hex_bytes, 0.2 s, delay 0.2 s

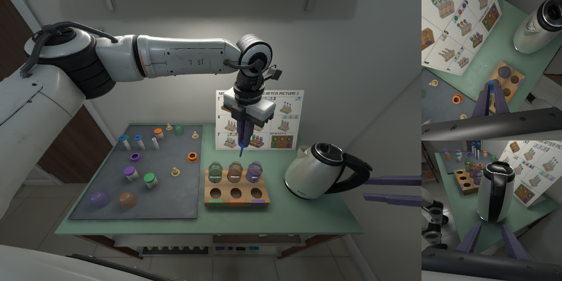R 510 428 219, -60 68 41, 57 0 82, 55. L 112 327 340, 13 99 12, 67 0 -75, 12. Base. Head 12 44. Camera 557, 0 69 72, 100 0 0

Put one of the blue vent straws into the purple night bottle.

800800800800800800917871904830800800800ECB800800800800800
